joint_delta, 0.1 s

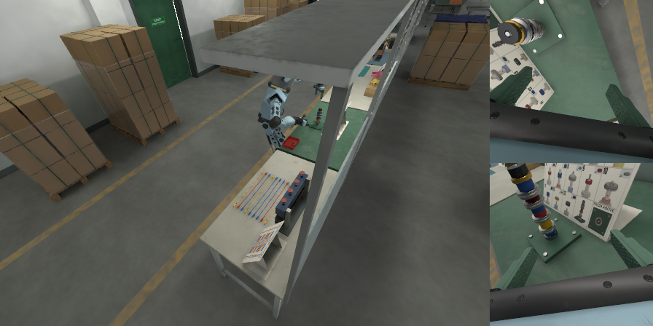R joints 56 81 -75 137 -19 -20 -96, 411 -216 973, 72 59 -36, 63 -78 0, 110. L joints 119 26 -82 97 102 -101 -74, 455 90 1142, 0 0 -100, -53 85 0, 110. Torso joints 476. Base. Camera 442 -2267 2272, -28 67 -69, 94 32 -7

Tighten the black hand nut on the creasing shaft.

R477515512490458521539500 L513526493516517499492500 T501 B500500500
